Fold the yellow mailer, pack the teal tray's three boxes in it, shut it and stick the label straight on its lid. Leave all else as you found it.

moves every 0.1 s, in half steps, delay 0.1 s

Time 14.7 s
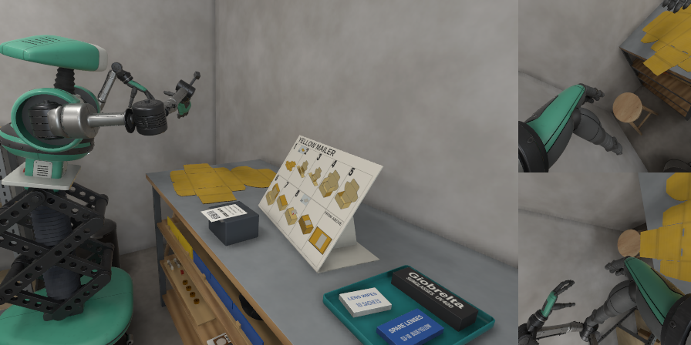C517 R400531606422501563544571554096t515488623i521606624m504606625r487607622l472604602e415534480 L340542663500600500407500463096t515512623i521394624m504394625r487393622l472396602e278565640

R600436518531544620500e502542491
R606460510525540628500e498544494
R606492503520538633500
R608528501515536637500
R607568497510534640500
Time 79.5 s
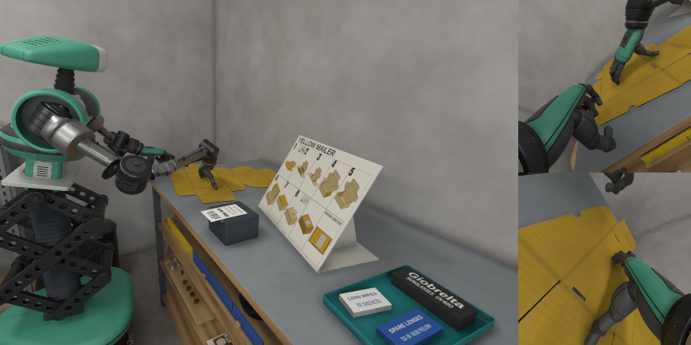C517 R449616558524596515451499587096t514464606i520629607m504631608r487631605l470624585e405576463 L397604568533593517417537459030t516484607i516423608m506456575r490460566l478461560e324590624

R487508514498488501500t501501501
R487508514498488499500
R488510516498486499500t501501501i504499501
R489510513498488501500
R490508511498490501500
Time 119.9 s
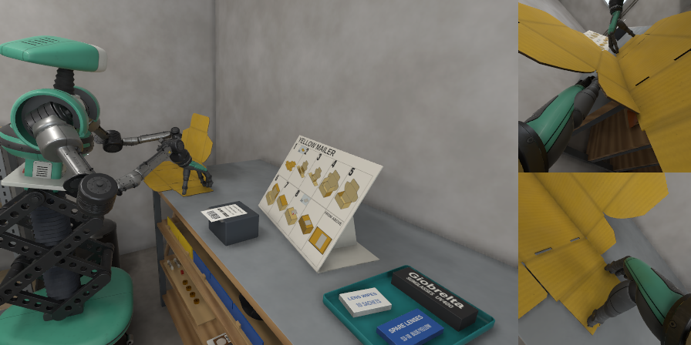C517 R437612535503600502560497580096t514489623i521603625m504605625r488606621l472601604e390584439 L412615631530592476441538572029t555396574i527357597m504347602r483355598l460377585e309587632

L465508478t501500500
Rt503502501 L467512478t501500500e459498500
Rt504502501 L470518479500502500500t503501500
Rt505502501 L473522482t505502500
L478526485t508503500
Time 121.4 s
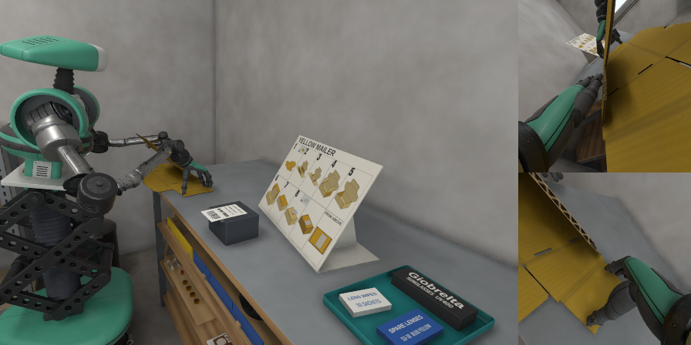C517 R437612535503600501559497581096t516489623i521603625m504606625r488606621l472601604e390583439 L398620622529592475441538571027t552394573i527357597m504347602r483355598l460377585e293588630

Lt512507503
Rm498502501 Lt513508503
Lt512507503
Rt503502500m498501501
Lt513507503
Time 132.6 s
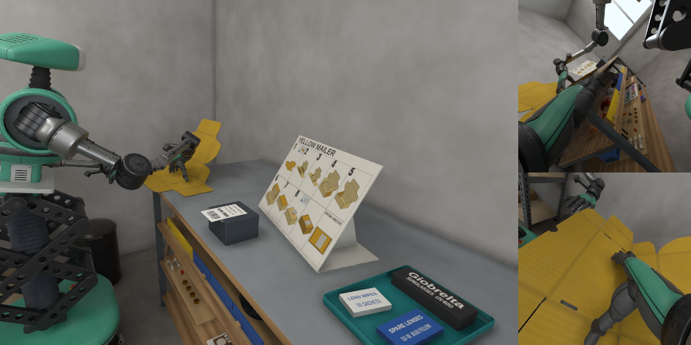C517 R411615573500600499438501578096t515464606i521630607m504630608r487631604l469625583e398579480 L333642594550579464450560562030t557396574i527357597m504347602r483355598l460377585e237597580

R499502498 L540496448
L541494450499500498500
R500504500 L534494456
L527496462499500498500
L519496470
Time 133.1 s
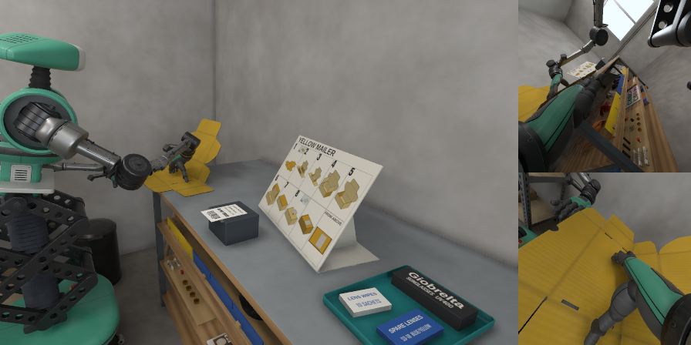C517 R411616572500600499438501578096t515464606i521630607m504630608r487631604l469625583e398580480 L344642580552578464451561562030t557396574i527357597m504347602r483355598l460377585e240601577

R499500498 L513494480
L506494490
hold
hold
L500500500
R500506500
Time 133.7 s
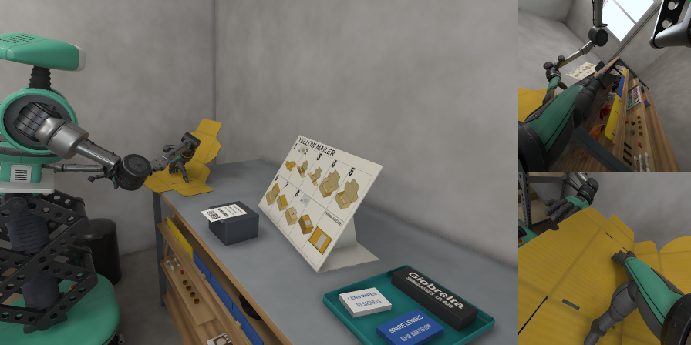C517 R411616572500600499438501578096t515464606i521630607m504631608r487631604l469625583e398580480 L348641576552577464451562562030t557396574i527357597m504347602r483355598l460377585e241602575

R500512500
R498516501
R498518501
R498518501m499499502
R498520501
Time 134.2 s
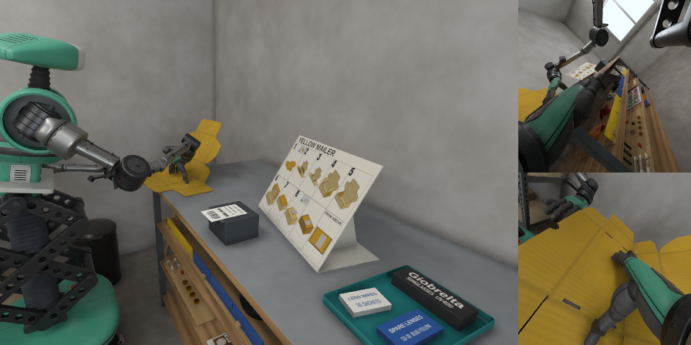C517 R411617572500600501438499578096t515463606i521630607m504631606r487631604l469625583e398580479 L347641576552577464451562562030t557396574i527357597m504347602r483355598l460377585e241602575

R500522500m499498503
R500524500t500501501
Rm499497504
Ri501499499
R498526501
Rt500502502
Rm499496504
Ri499501501m499496505
hold
R499524498t499502503m498495506
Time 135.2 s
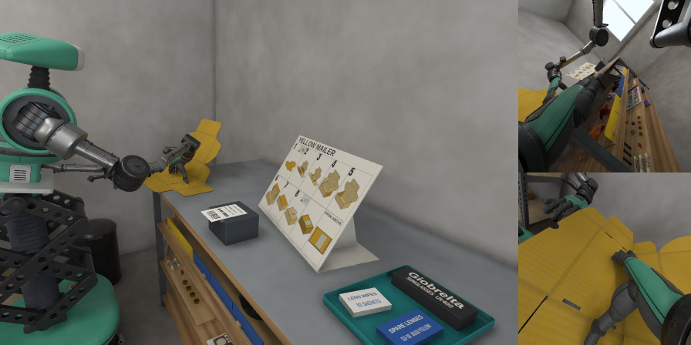C517 R411617573500600502438498578096t515463605i521630606m504632607r487631604l469625583e397581479 L347641576552577464451562562030t557396574i527357597m504347602r483355598l460377585e241602575

hold
Rm498494505
hold
Rt500503503m499493505
Rt500503502
L502496499
Rm499492505 L502490499
L501482498
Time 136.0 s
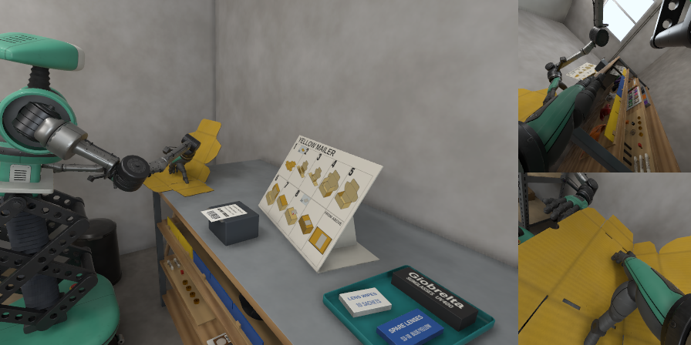C517 R411617572500600502438498578096t515463605i521630607m504632608r487631604l469625583e397581479 L347641575552577464451562562030t557396574i527357597m504347602r483355598l460377585e241602575

L501476498501500502500
R500526500m499492505 L502470499
Rm499491505 L502462499501500504500l500500501
Rt499504504 L503458503503498505500
Rm498491505 L502458508504498507500
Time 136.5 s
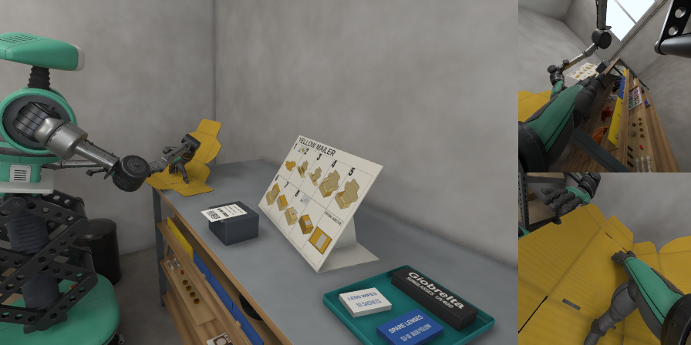C517 R411617573500600502438498578096t515463605i521630607m504632607r487631604l469625583e397581479 L347633575550579464450560562029t556396574i527357597m504347602r483355598l460378586e239600576

L505458511504500509500l500498498
L508460514505500511500l500498498
Rm498490506 L511460518503500510500
L515462519503498510500l499498497
Rm499490506 L520464520503498510500
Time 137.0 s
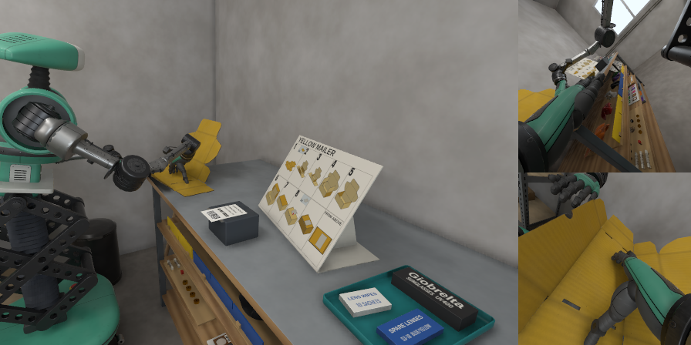C517 R411617573500600502438498578096t515463605i521630607m504632607r487631604l469625583e397581479 L348623578543584467444553563029t556396574i527357597m504347602r483355598l462380589e238597583

L522468519503500512500l498497496
L522472521501500512500l498498496
Rm499489507 L523476525499500513500l497497495
L525480526500498515500l497496494
L527484526500498515500l497498497
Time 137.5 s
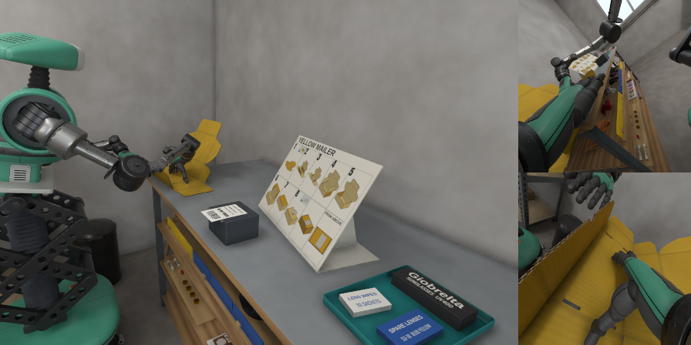C517 R411617573500600502438498578096t515463606i521630607m503632607r487631604l469625583e397581480 L353616583533589469438546564029t556396574i527357597m504347602r483355598l462378586e244596593

Rm500488507 L530490527497500513500l496498497
L530494527495500514500l496498497
L527500526497498513500
L522504521499498511500l496499498
R499526498t499505504 L515504517498500507500l496500499
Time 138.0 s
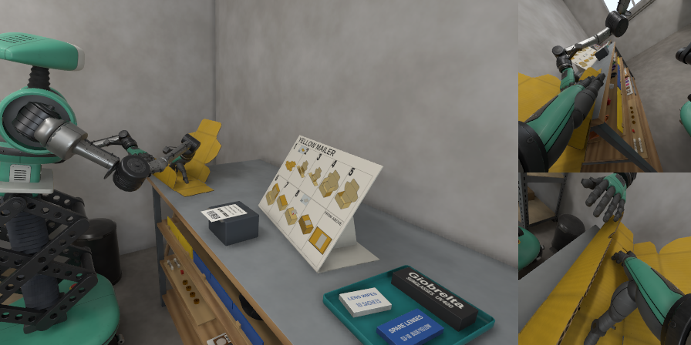C517 R411617573500600502438498578096t515463606i521630607m504632607r487631604l469625583e397581479 L359614589523592468433539564029t556396574i527357597m504347602r483355598l461376583e254595602

Rm500487507 L509506512498500507500l496500500
Ll496500500
Rt499505504
L503504503l496501501
hold
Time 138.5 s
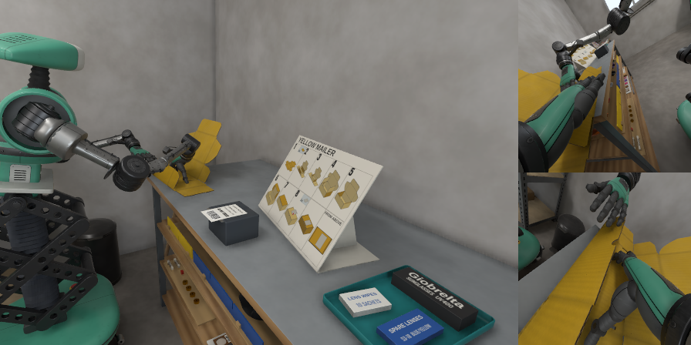C517 R411617573500600502438498578096t515463605i521630607m504631607r487631604l469625583e397581479 L360614590520592467433537564029t556396574i527357597m504347602r483355598l460376583e258595604

Ll497500500
Rm501486508 Ll497500500
Ll498501501
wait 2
Ll498501501
hold
Rm501486507 Ll498501502
Ll498501501
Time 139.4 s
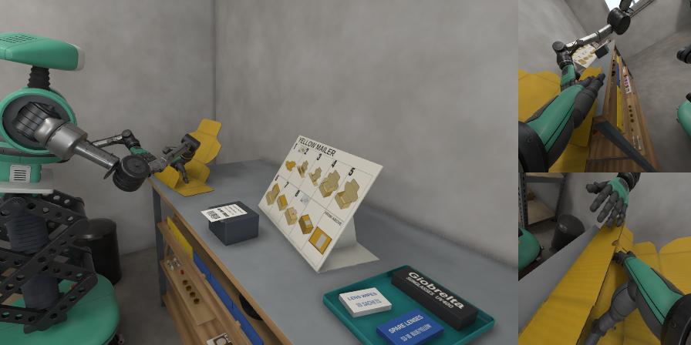C517 R411617573500600502438498579096t515463605i521630607m504631608r487631604l469625583e397581479 L360614590520592467433537564029t556396574i527357597m504347602r483355598l459376584e258595604

Rm501485507 Ll498500500
Ll498501500
Ll498501501
Ll499501500
hold
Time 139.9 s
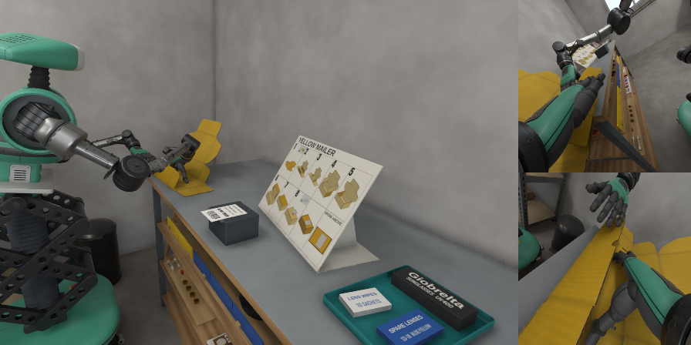C517 R411617573500600502438498579096t515463605i521630607m504631608r487631604l469625583e397581479 L360614590520592467433537564029t556396574i527357597m504347602r483355598l459376584e258595604

Ll499502501
Ll498501500
hold
Rm501485507 Ll498500498
Ll498500498
Ll498500497
hold
Ll498500497
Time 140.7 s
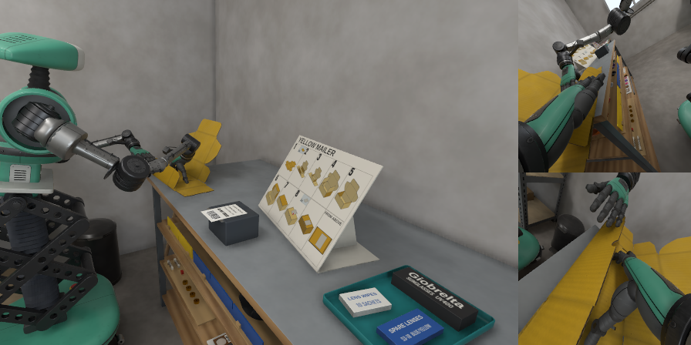C517 R411617573500600502438498579096t515463605i521630607m504631608r487631604l469625583e397581479 L360614590520592467432537564029t556396574i527357597m504347602r483355598l460377585e258595604

Ll498500498
hold
hold
Ll498500500
Rm501484508 Ll498500501
hold
Ll498501501
R501528496 Ll498501501
Ll498501502
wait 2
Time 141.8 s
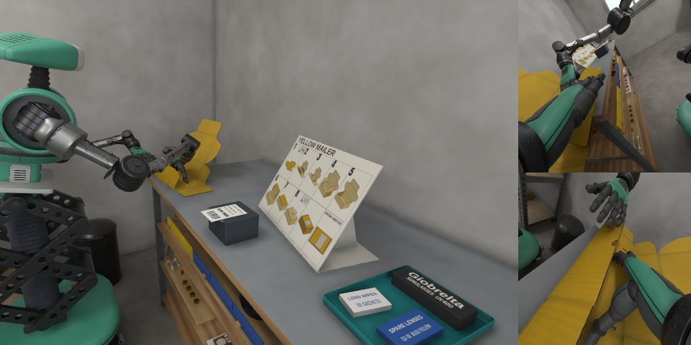C517 R411617573500600503438498579096t515463605i521630607m504631608r487631604l469625583e397581479 L360614590520592467432537564029t556396574i527357597m504347602r483355598l460377584e258595604

Ll498502502
Rt499506505
hold
Ll498501501
hold
hold
Ll498502502
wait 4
Ll498501502
hold
hold
Ll498501501
hold
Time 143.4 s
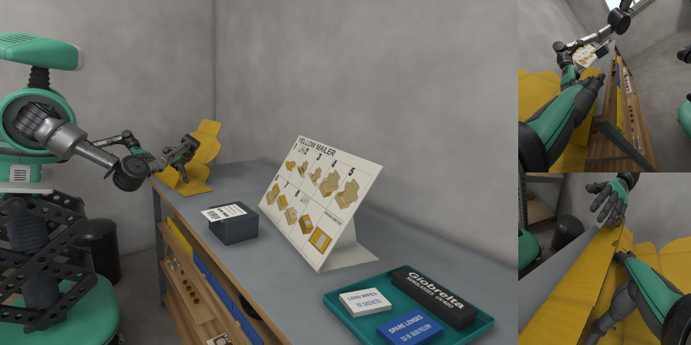C517 R411617573500600503438498579096t515463605i521630607m504631608r487631604l469625583e397581479 L360614590520592467432537564029t556396574i527357597m504347602r483355598l460377586e257595604

Rt500506505
Ll499501501
Ll499500500
Ll499501500
Ll499500500
Ll498500499
Rm501483508 Ll498501500
Ll498501500
Ll498500499
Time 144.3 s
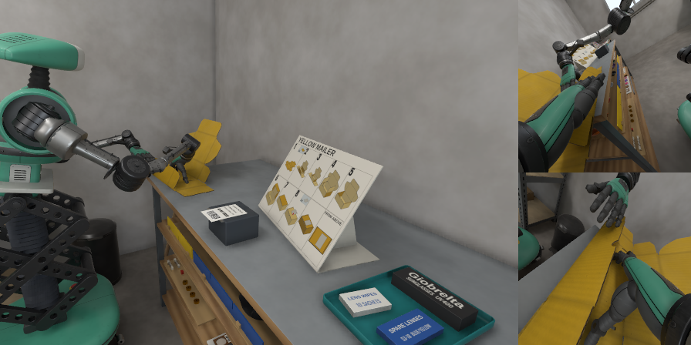C517 R411617573500600503438498578096t515463605i521630607m504631608r487631604l469625583e397581479 L360614590520592467432537563029t556396574i527357597m504347602r483355598l460378587e257595604

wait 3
Ll498499498
Ll498499497
Ll498499497
Ll498498496
Rm502483507 L505504503l498498495
L507506502l498497494
L509508504l498497493
L510510506
R501528496 L510508506l498497493
Rm501483508 L508508506l497498495
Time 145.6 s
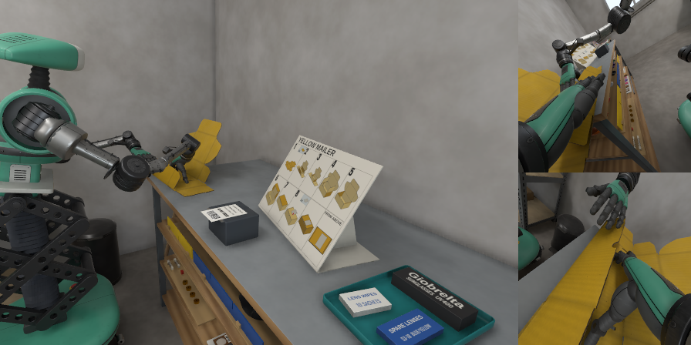C517 R411617573500600502438498579096t515463605i521630607m504630608r487631604l469625583e397581479 L361615591520592467432537564029t556396574i527357597m504347602r483355598l461375581e258595604

L508508506l497499498
L508508508l497501500
L508508508l497501502
L508508508l497502502
L510508506l497502503
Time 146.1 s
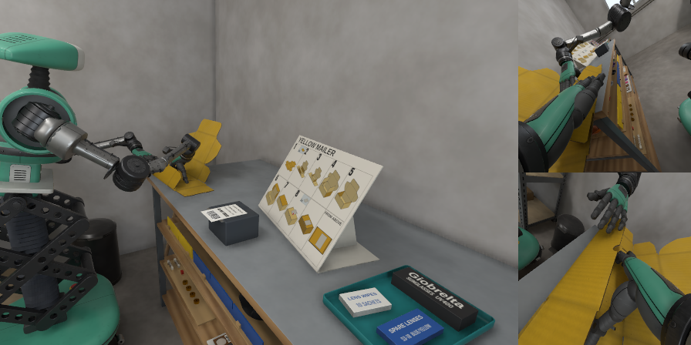C517 R411617573500600502438498579096t515463605i521630607m504630608r487631604l469625583e397581479 L362617592520592467432537564029t556396574i527357597m504347602r483355598l460373577e260596604

Rt499507505 L510508506l497502503
Rm501484508 L508508506l497502504
Ll497503504
Ll497503504
L502502501500500500500l497503504
